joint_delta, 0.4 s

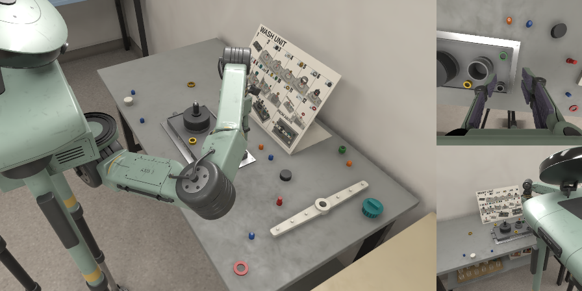R joints 69 106 -68 117 -65 101 47, 613 -45 137, 0 0 -100, 12 -99 0, 49. Torso joints 616. Base. Camera 189 -690 824, 36 63 -69, 87 -50 0

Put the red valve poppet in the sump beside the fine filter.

R592503470422473505325479 B500500500
